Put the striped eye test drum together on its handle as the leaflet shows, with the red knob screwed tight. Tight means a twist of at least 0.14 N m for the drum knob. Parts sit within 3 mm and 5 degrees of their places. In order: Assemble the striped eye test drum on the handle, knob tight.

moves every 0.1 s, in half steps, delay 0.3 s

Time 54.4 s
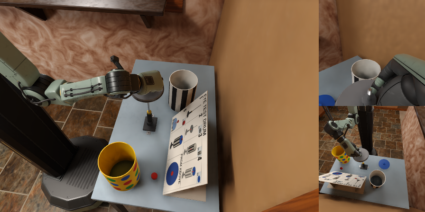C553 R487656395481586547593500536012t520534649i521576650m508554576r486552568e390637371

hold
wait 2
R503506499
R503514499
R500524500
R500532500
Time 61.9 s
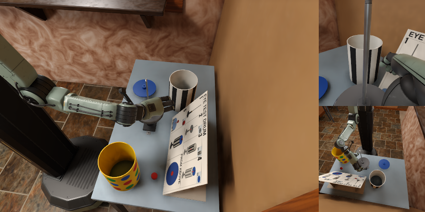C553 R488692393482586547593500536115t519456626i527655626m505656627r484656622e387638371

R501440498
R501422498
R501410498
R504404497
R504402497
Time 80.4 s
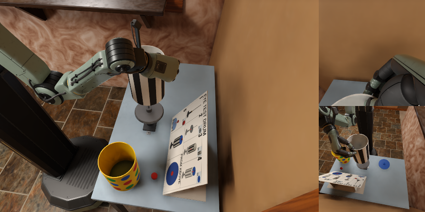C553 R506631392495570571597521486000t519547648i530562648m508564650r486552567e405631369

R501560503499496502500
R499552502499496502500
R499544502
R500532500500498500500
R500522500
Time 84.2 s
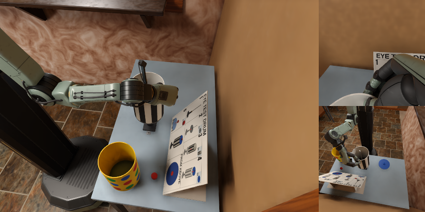C553 R505661392491571570597521491000t520547648i530562648m510564649r486552567e396635370

R500506500
hold
hold
hold
hold
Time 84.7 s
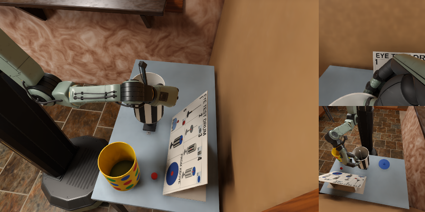C553 R506662392491571570597521491000t521547648i530563648m510564649r486552567e397635370

hold
R496506503t503514495i499498499m498489494
Rt501500500i500499500m500499500
R497506501t500499500i500501500m500501500
hold
Rt499500500i500501500m500501500
R499502502500500500500i500502500
Rt499496499i500505500m500505499r500500501
R500500500t499491499i500510501m499512499r500498506
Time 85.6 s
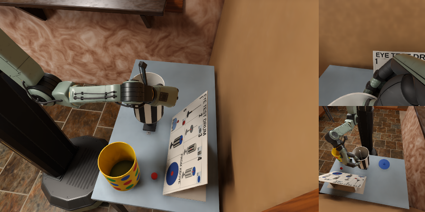C553 R505662392491571570597521491001t521545649i530564648m510566650r486552567e397635370

Rt499488499i500513501m498513500r500497508
Rt500488500i500514501m498512501r500497508
Rt500492501i500510501r500499506
Ri500505501r500500504
Ri500501500
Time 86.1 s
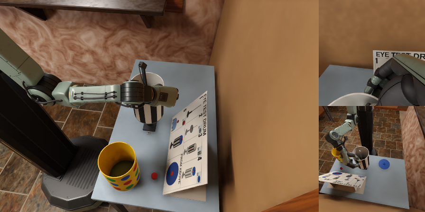C553 R505663392491571570597521491028t520532648i530579649m509580649r486548575e397635370

Rr500500501
Rr500500501
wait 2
R500486500
R499468502
R499450502
R502438501
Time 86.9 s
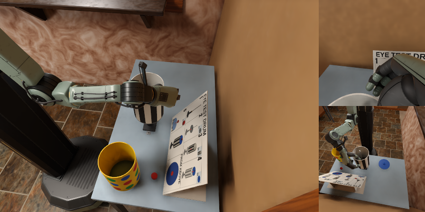C553 R505662392491571570597521491036t519528649i530584650m508584650r486548580e397635370

R502422501
R500414504500498500500t500498500i500502500m500502500
R495420513496496498500t500495500i500506500m500506500
R489436526493492496500t500495500
R485454542489488495500
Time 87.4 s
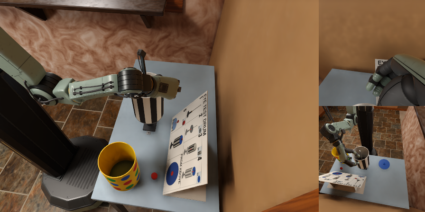C553 R505643393491571570597521491037t519528649i530584650m508584650r486548580e401633369

R481474555487486495500
R476492569484484492500t500499500
R472504578480480490500
R469510583479480489500
R468512585477480488500
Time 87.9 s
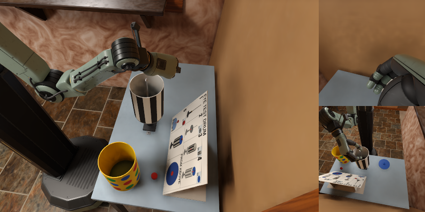C553 R501632405489579560599515500047t519523649i530589650m508589650r486548580e404632374

R466512584477480488500
R466510584479480489500
R466510584479480489500
R466512584479480489500
R469518578480480490500
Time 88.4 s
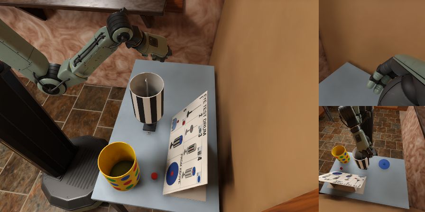C553 R492636426488591541599506515048t519523649i530590650m508589650r486548580e399634385

R472526573482482491500
R475540562484484492500
R478554552486488493500
R481570542489490495500
R483582534492492494500
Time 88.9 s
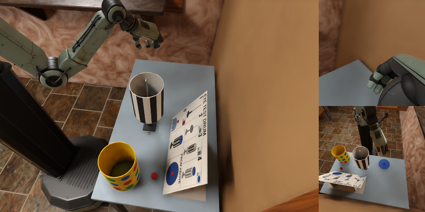C553 R483643449492598518594501533048t519523649i530590650m508590650r486548580e394635393

R484588528492492494500
R486590524493494496500
R486592524493494496500
R486592524493494496500
R486592522493494496500
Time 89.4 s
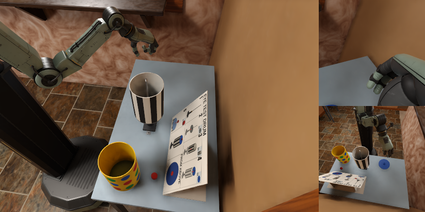C553 R479663457496600508591501541048t519523649i530590650m508590650r486548580e385637393

R490592520496496495500
R494594512497498496500
R496596507499498497500
R497596505
R499594502501500498500
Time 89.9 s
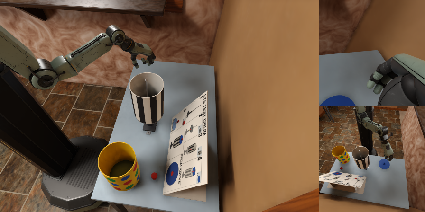C553 R475692464498600500589501545048t519523649i530590650m508590650r486548580e382638394

R500584500
R501568498
R501552498
R499536497
R501518498
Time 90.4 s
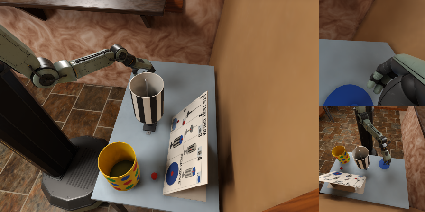C553 R475714465499600500589501546048t519523649i530590650m508590650r486548580e384637396

hold
hold
hold
hold
R500504500t500503500i500498500m500497500
